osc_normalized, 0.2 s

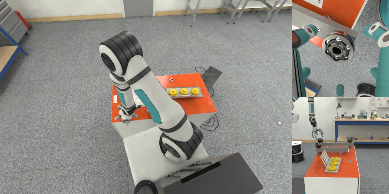R 414 178 179, 29 14 -95, -68 72 -10, 130, tips 0 -73 146, 69 -22 147, 43 59 146, -43 59 147, -69 -22 146. Base. Camera 6 166 1061, 49 -18 -85, -35 -94 0

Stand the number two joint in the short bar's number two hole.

[0.000, 0.002, -0.011, 0.002, -0.002, 0.006, -0.64, 0.000, 0.000, 0.000, 0.000, 0.000, 0.000, 0.000, 0.000, 0.000, 0.000, 0.000, 0.000, 0.000, 0.000, 0.000, 0.000, 0.000, 0.000]
